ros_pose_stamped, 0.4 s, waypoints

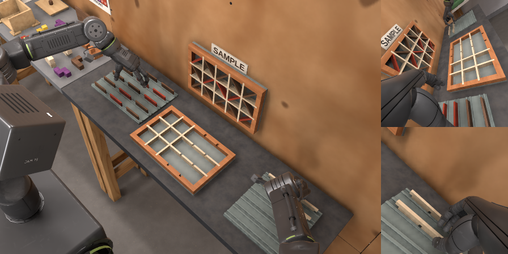R 604 -261 44, -1 0 -100, 100 1 -1, 17, tips 13 24 105, 20 54 105, 5 54 105, -9 33 55, -17 33 50. L 528 330 143, 0 0 -100, -50 86 0, 81, tips 13 11 103, 20 -89 104, 6 -90 105, -8 -33 56, -18 -33 50. Base. Camera 41 -435 995, 45 45 -78, 71 -70 0
right_pose: {position: {x: 0.6036, y: -0.2615, z: 0.0437}, orientation: {x: -0.702, y: -0.712, z: 0.002, w: 0.003}}
right_gripper: {position: 0.0167}
right_thumb: {thumb_x: 0.0131, thumb_y: 0.0244, thumb_z: 0.1047}
right_index: {index_x: 0.0197, index_y: 0.0537, index_z: 0.1051}
right_middle: {middle_x: 0.0051, middle_y: 0.0537, middle_z: 0.1048}
right_ring: {ring_x: -0.0085, ring_y: 0.0334, ring_z: 0.0552}
right_little: {little_x: -0.0174, little_y: 0.0328, little_z: 0.0500}
left_pose: {position: {x: 0.5281, y: 0.3295, z: 0.1429}, orientation: {x: -0.261, y: 0.965, z: -0.001, w: 0.000}}
left_gripper: {position: 0.0806}
left_thumb: {thumb_x: 0.0127, thumb_y: 0.0106, thumb_z: 0.1032}
left_index: {index_x: 0.0197, index_y: -0.0890, index_z: 0.1043}
left_middle: {middle_x: 0.0055, middle_y: -0.0895, middle_z: 0.1052}
left_ring: {ring_x: -0.0084, ring_y: -0.0334, ring_z: 0.0557}
left_little: {little_x: -0.0182, little_y: -0.0327, little_z: 0.0500}
base: {forward: 0.0000, left: 0.0000, turn_left: 0.000}

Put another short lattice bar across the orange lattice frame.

right_pose: {position: {x: 0.6056, y: -0.2560, z: 0.0236}, orientation: {x: -0.702, y: -0.712, z: 0.000, w: 0.000}}
right_gripper: {position: 0.0170}
right_thumb: {thumb_x: 0.0132, thumb_y: 0.0242, thumb_z: 0.1047}
right_index: {index_x: 0.0196, index_y: 0.0536, index_z: 0.1050}
right_middle: {middle_x: 0.0051, middle_y: 0.0538, middle_z: 0.1048}
right_ring: {ring_x: -0.0086, ring_y: 0.0335, ring_z: 0.0548}
right_little: {little_x: -0.0177, little_y: 0.0328, little_z: 0.0503}
left_pose: {position: {x: 0.5278, y: 0.3296, z: 0.1430}, orientation: {x: -0.261, y: 0.965, z: -0.001, w: 0.000}}
left_thumb: {thumb_x: 0.0126, thumb_y: 0.0104, thumb_z: 0.1033}
left_index: {index_x: 0.0192, index_y: -0.0891, index_z: 0.1042}
left_ring: {ring_x: -0.0085, ring_y: -0.0335, ring_z: 0.0556}
left_little: {little_x: -0.0179, little_y: -0.0328, little_z: 0.0504}
base: {forward: 0.0000, left: -0.0001, turn_left: -0.001}
